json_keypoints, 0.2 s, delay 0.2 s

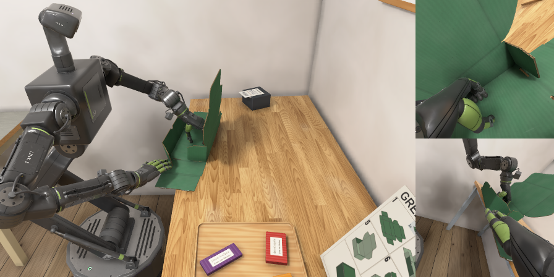R 310 -180 784, 14 30 -94, 41 85 33, 29, tips 56 104 74, 27 144 97, 5 153 102, -18 145 97, -40 123 85. L 474 66 818, 0 1 -100, -99 15 0, 43, tips 16 -19 124, 21 -77 125, 4 -77 125, -13 -78 122, -28 -80 109. Base. Camera 582 -1027 1543, -5 84 -55, 100 3 -5
{"right": {"points": [292.4, -215.5, 897.1, 299.5, -200.7, 775.7, 319.8, -158.7, 792.0], "thumb": [55.5, 103.9, 74.2], "index": [27.2, 143.5, 96.7], "middle": [4.9, 153.2, 101.7], "ring": [-17.5, 144.9, 97.4], "little": [-39.8, 122.6, 84.7]}, "left": {"points": [474.4, 65.6, 937.6, 443.5, 71.1, 817.6, 505.5, 61.5, 817.6], "thumb": [15.5, -19.3, 124.4], "index": [21.0, -76.7, 125.2], "middle": [3.9, -77.5, 125.1], "ring": [-12.5, -78.1, 121.9], "little": [-27.6, -79.9, 109.1]}, "base": [0.0, 0.0, 0.000]}

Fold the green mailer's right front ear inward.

{"right": {"points": [300.2, -211.6, 904.5, 305.5, -199.3, 782.7, 325.9, -156.9, 797.9], "thumb": [55.9, 103.5, 74.2], "index": [27.9, 143.4, 96.0], "middle": [4.9, 153.6, 101.3], "ring": [-18.4, 145.2, 96.9], "little": [-39.7, 123.5, 85.0]}, "left": {"points": [473.5, 65.7, 936.5, 441.7, 71.3, 816.5, 505.6, 61.4, 816.5], "thumb": [15.5, -18.0, 123.8], "index": [21.0, -76.0, 125.4], "middle": [3.9, -77.7, 125.1], "ring": [-12.5, -78.2, 121.9], "little": [-27.5, -80.1, 109.1]}}
